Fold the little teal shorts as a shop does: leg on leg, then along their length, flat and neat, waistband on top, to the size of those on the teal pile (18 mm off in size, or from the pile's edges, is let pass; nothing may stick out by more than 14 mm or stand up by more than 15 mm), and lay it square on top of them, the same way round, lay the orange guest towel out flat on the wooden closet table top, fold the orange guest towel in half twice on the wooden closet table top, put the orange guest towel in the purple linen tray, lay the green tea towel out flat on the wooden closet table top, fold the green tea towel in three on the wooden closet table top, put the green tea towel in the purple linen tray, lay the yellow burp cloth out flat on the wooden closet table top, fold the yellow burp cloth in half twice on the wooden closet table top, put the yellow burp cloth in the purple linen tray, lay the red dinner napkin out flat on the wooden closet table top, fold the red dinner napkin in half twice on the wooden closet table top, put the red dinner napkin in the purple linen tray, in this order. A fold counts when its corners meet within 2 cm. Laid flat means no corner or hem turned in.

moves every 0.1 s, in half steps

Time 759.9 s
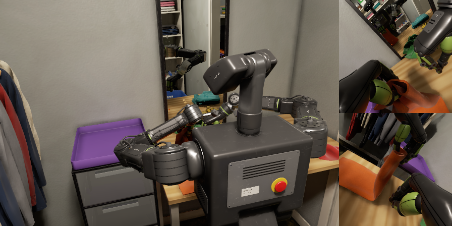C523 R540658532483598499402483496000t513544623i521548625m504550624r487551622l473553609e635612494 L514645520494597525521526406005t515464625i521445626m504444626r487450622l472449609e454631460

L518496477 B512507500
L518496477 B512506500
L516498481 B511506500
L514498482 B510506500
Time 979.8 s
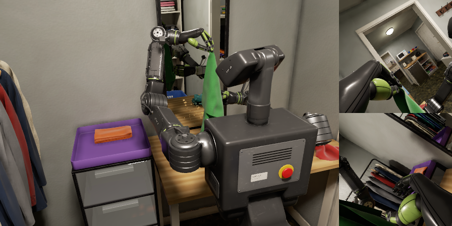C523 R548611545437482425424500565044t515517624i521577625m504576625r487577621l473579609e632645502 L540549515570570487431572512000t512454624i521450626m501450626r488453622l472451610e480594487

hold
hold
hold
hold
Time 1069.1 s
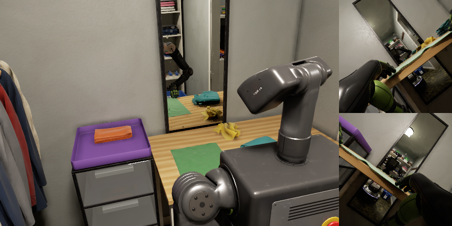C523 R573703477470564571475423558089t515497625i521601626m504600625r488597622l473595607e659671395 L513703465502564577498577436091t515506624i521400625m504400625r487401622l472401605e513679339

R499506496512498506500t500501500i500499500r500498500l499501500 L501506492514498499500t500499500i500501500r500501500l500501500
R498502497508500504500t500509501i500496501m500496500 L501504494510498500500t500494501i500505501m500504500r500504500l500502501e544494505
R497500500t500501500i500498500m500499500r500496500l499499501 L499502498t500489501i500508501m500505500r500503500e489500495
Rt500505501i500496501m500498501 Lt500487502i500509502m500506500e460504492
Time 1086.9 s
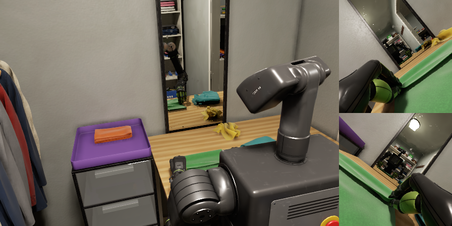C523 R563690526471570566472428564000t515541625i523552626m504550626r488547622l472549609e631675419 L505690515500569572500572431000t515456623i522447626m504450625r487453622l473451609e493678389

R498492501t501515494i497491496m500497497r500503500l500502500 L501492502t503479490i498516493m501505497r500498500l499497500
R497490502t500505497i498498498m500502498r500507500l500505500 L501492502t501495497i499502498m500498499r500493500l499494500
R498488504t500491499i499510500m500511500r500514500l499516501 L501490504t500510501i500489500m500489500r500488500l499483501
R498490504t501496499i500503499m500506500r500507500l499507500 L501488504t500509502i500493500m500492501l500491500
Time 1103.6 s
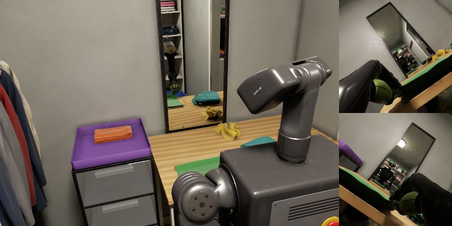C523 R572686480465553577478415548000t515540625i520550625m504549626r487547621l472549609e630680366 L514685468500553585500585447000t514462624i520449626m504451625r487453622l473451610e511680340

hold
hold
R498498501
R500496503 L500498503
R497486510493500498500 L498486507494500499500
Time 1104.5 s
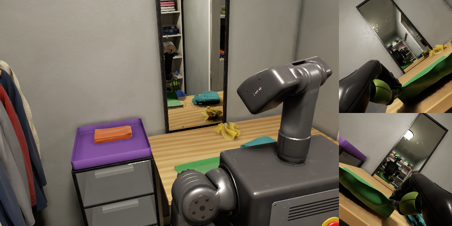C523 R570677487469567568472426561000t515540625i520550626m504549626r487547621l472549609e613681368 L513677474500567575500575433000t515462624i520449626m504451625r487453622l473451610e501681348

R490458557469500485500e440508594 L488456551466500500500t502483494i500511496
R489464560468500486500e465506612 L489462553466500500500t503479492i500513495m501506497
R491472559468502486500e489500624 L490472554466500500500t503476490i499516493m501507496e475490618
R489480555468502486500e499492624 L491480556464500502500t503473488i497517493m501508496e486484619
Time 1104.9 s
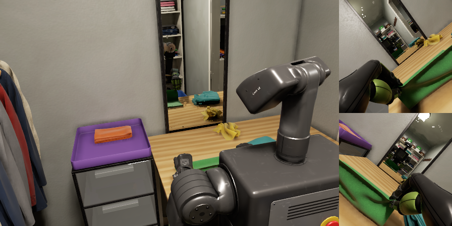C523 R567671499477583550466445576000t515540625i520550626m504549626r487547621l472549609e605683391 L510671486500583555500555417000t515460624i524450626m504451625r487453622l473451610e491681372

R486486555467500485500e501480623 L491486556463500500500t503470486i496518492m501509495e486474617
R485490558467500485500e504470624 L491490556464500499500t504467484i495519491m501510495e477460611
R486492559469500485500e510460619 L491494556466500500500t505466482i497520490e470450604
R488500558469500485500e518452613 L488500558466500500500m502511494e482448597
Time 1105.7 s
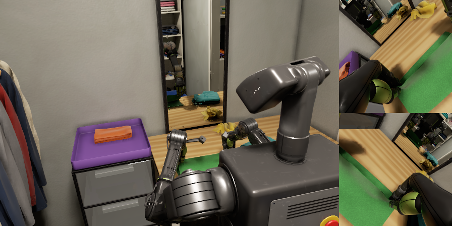C523 R562676524498600505459494591000t515541625i520551626m504549626r487547621l472549609e610664439 L506676509500600505500505400000t514458623i521449626m502452626r487453622l473451610e484660414

R489544550473500487500e500430567 L490546547473500500500t505468483e513446558
R493540535479500491500e490444547 L493542535477500499500e520460545
R495532524485500493500 L495534521483500500500
R495526511492498496500 L495526511491500501500
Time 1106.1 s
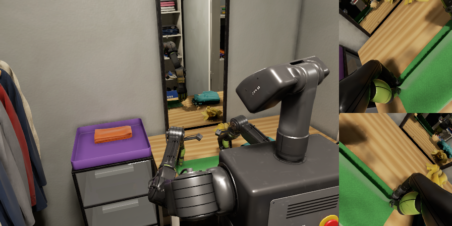C523 R561685531505599489460512591000t515541625i520551626m504549626r487547621l472549609e607651450 L504686516500599488500488401000t514457623i522449626m502452626r487453622l473451610e487650425

R498520504 L498518507497500500500i497522489m503510494
R498516501498500501500 L498516504498500501500
R498512501497500500500 L498512501498500501500
R498506501 L498506501t505472486i497520491m503509495
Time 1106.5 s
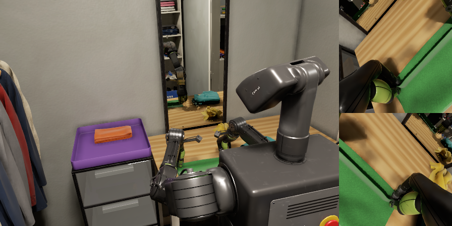C523 R560688531505599488460514591000t515541625i520551626m504549626r487547621l472549609e606650451 L504689517500599487500487401000t514457623i522449626m502452626r487453622l473451610e488650425

Lt504480491i497516493m503507496
L499498498500500500500t503487495i498512495m502505497
R500496497500500500500 Li496512495m501506497
hold
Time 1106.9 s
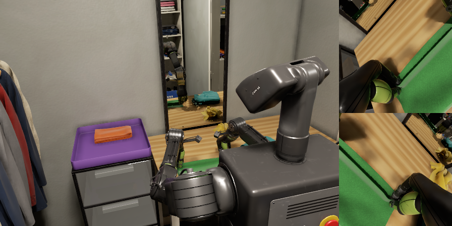C523 R560689531506599488460514590000t515541625i520551626m504549626r487547621l472549609e606650451 L504689517500599487500487401000t515457623i523449626m504451626r487453622l473451610e488650426

Lt502486495
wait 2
R502498499 L500496500
R500498500 L501496502
R500496503 L501496504
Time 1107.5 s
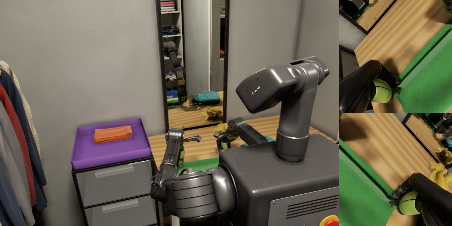C523 R560688532506599488460514590000t515541625i520551626m504549626r487547621l472549609e605649451 L504689518500599487500487401000t515457624i522449626m504451626r487453622l473451610e489649426

R501496504 L498496507
R501498504 L498496507
R501498504 L498496507
R498496504 L498498507
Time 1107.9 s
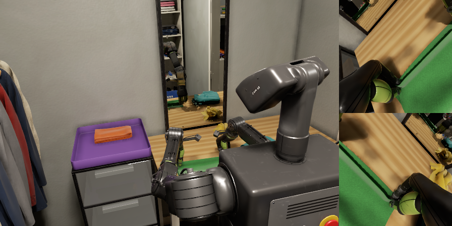C523 R560689533505599487460514590000t515541625i520551626m504549626r487547621l472549609e605648452 L503688520500599487500487401000t515457624i522449626m504451626r487453622l473451610e489648427

R498496504 L498496507
R500496503 L498496504
R501496502 L498496501
hold
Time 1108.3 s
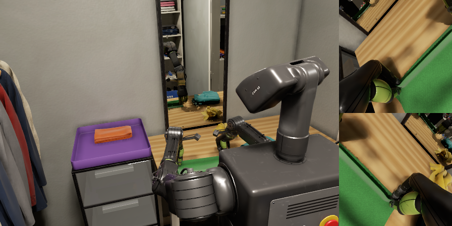C523 R560688534505599487460514590000t515541625i520551626m504549626r487547621l472549609e604647453 L503688521500599487500487401000t515457624i522449626m504451626r487453622l473451610e490646429

L499498498
R500498497
hold
Rt502519492
R500498500t501514494i500492497m501497497r500503500l500502500 L502496499t502491496i498509496m500504497r500498500l499498500
Rt500504498i500499499m500502499r500506500l500505500 L500496500t501499499i498501498m500497498r500494500l500495500
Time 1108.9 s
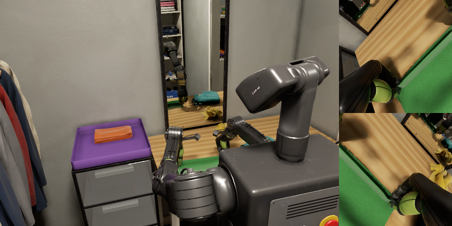C523 R559688535506599487460514590000t516541625i521551626m504550626r487548621l473550609e604646453 L503688521500599487500487401000t515457623i522448626m504450626r487452622l473450610e490646429

R500496503t500493499i501512501m500510499r500513501l500511500 L500498503t500509501i499491500m500489500r500491500l499488501
R498496504t499496500i500506500m500507500r500508500l499507500 L502498506t500507501i499495499m501492499l499490500
R496496505t500487500i500513499m500513500r500511500l500509500 L504496505t500515501i499489499m501486499r501491500l500491500
R496498505t500494500i500505499m500506500r500505500l500506500 L504496505t500507501i500495500m500495500r500493500l501495499
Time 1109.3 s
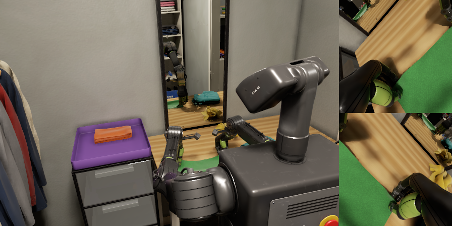C523 R559688536506599487460514590013t515533624i521562625m504561625r487561621l472561609e603645454 L503688523500599487500487401015t515468624i521438625m504438625r488441622l472438610e491645430

R498496504t500490500i500509500m500510500r500509500l500510500 L501498504t500510500i500491500m500491500r500492499l501492500
R496494505t500495500i500504500m500505500l500507500 L499498506t500505500m500496501r500492500l500493500
R498496507t500493500i500506500m500507500r500507500l500508500 L500496507t500506500i500494500m500494500r500491500l500492500
R498498507 L501494509
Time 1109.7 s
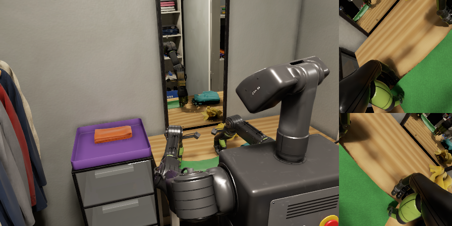C523 R558688538506599487460514590029t515525624i521569625m504569625r487569622l472571609e601642455 L503688525500599487500487401029t515475625i521431625m504431625r488431622l473429610e492642431

R496496505r500503500 L503494508r500497500
R495492506 L503492508
R496490508 L500490507
R496490508 L499490508
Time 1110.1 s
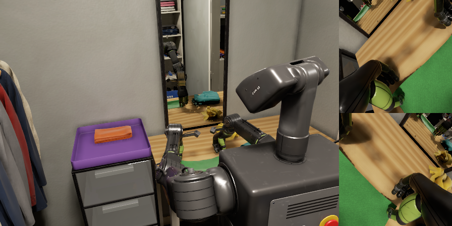C523 R557687540505599487460514590032t515523624i521570625m504571625r487571622l472572609e599638456 L503687527500599487500487401032t514477625i521430625m504430625r488429622l473428609e494639434

R496488505 L500488507
R500484503 L501484504
R501476502e503476510 L501476502
R500468500 L503468500
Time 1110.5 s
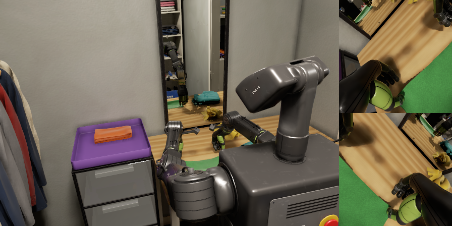C523 R556684542506599488460514590032t515523624i521570625m504571625r487571622l472572609e598634458 L503683529500599487500487401032t514477625i521430625m504430625r488429622l473428609e495636435

R502458499 L503460500
R501454494 L500456497
R501460494 L498458497
R499470496 L499468498
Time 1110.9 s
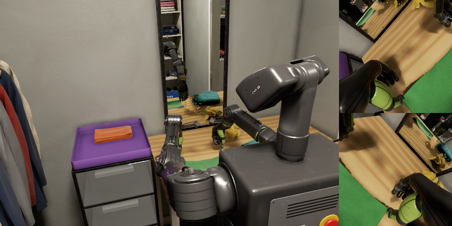C523 R556676541506599488460514591032t515523624i521570625m504571625r487571622l472572609e600632459 L503675529500599487500487401032t514477625i521430625m504430625r488429622l473428609e494634436

R500482497 L500482497
hold
hold
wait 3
L501496494
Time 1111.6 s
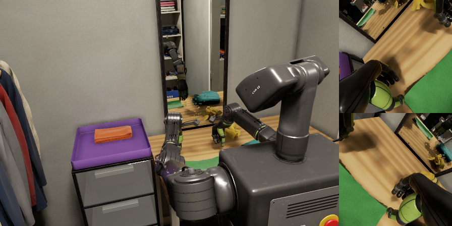C523 R556674542506599488460514590032t515523624i521570625m504571625r487571622l472572609e599631459 L503674529500599487500487401032t514477625i521430625m504430625r488429622l473428609e494633436

R502496493 L501496492
L501496492
hold
hold
hold
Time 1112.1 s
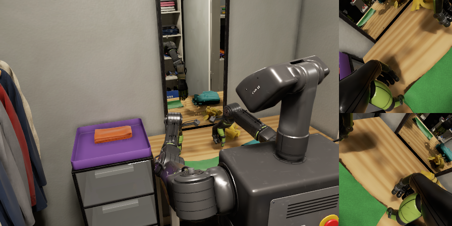C523 R556674541506599488460514590032t515523624i521570625m504571625r487571622l472572609e600632459 L503674528500599487500487401032t514477625i521430625m504430625r488429622l473428609e493634436

R506502474503502500500t500498500i500502500m500502500r500502500l500502500 L507502475500496500500t501502500i500498500m500498500r500498500l499497500
R510508446503506500500t500494500i500506500m500506500r500506500l500507500 L512510449503494500500t501505500i500495500m500495500r500495500l499494500
R515518419504510502500l500506500 L516518424506490501500t500506500i500494500m500494500r500494500l500494500
R516520407504512502500i500504500r500504500e555588453 L521520413506488501500t500504500i500497500m500497500r500497500l500497500
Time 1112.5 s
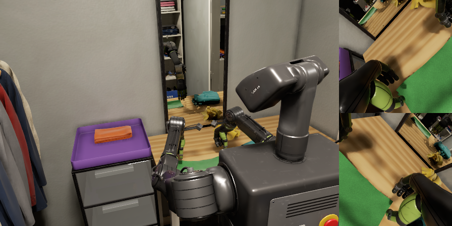C523 R558676532504599490463511592041t515519624i521575625m504575625r487576622l472578609e607645454 L505676520500599489504489401040t515481625i521426625m504425625r488425622l472423609e489645429

R514522411504514502500t500494500i500506500m500505500r500505500l500505500e562566460 L520522419506486501500t500506500i500494500m500494500r500494500l500494500e467560445
R511522427504514502500t500496500i500504500l500504500e562540472 L518524433504486499500t500504500i500496500m500497500r500497500l500497500e466540453
R509526451504510502500t500496500i500504500m500504500r500504500l500504500e542524479 L513526453502490499500t500505500i500495500m500495500r500495500l500496500
R506530471e521520482 L509528471502496499500m500498500
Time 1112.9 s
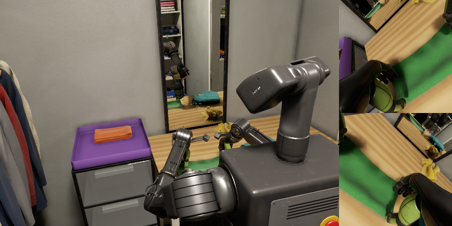C523 R561681517502600494472506596051t515514624i521580625m504580625r487581622l472583609e619656446 L509682505501600493514493401051t515486625i521420625m504420625r488420622l473418610e483656418

R504530482 L504526482
R502528486 L502528486
R502524486 L502522489
R503518488 L503518490
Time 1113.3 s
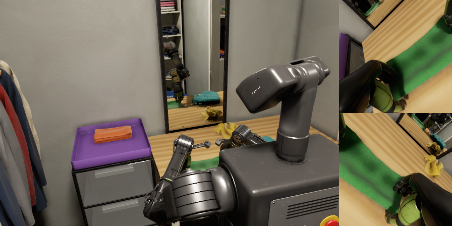C523 R561688514502600494472506596053t515513624i521581625m504581625r487581622l472584609e621660443 L510688503501600494514493401054t515488625i521419625m504419625r487418622l472417610e483660414

R503510488 L503510490
R503502488 L502502489
R502500489 L502498489
R503500490 L503498488
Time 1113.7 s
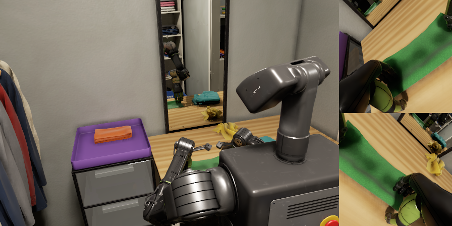C523 R562689512502600494472506596053t515513624i521581625m504581625r487581622l472584609e622661441 L510689501501600494514494401054t515488625i521419625m504419625r487418622l472417610e482661412

R503498490 L503498488
R503498490500502500500 L502500489
R502498489 L502498489
R502498489 L502498489
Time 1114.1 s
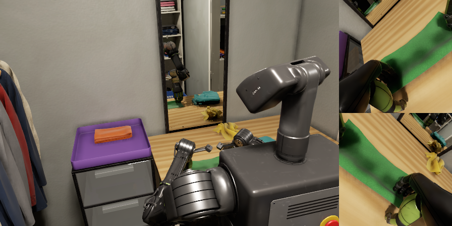C523 R562690510502600494473507596053t515513624i521581625m504581625r487581622l472584609e622662440 L511689499501600494514494401054t515488625i521419625m504419625r487418622l472417610e482662411

R502498489 L502498489
R502500489 L502500489
R502500489 L502498489
R501498492 L503498490
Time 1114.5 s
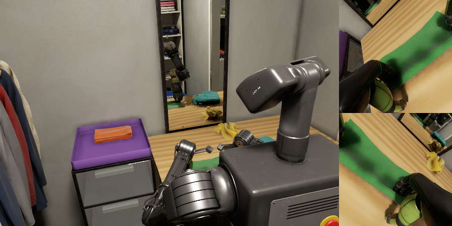C523 R562690508502600494473507596053t515513624i521581625m504581625r487581622l472584609e623663439 L511689497501600494514494401054t515488625i521419625m504419625r487418622l472417610e482663410

R501496494 L501498492
R501496494 L501498494
L502498496
hold
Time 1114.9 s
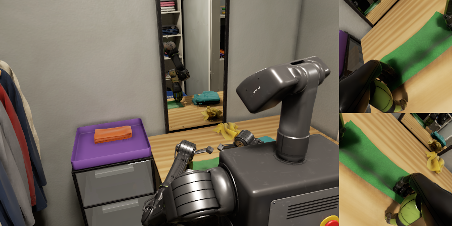C523 R562690507502600494473507596053t515513624i521581625m504581625r487581622l472584609e624663439 L511690495501600494514493401054t515488625i521419625m504419625r487418622l472417610e481663409

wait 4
R500498500 L500498500
hold
R500498500
hold
